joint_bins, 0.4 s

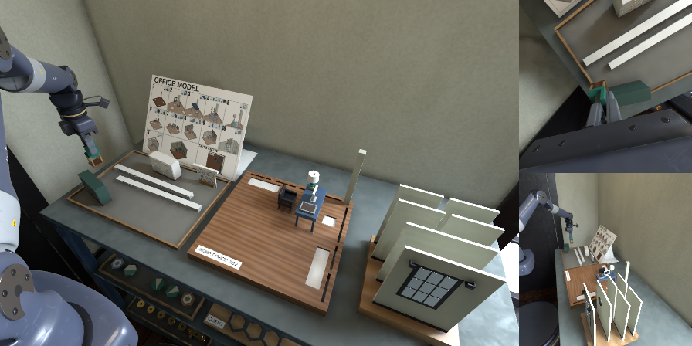R joints -39 60 55 0 65 56, 519 378 148, 0 0 -100, -28 -96 0, 7. Torso joints 537. Base. Camera 56 -373 660, 71 28 -65, 37 -93 1

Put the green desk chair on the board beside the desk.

152 97 174 128 113 99 11 128 128 128 128
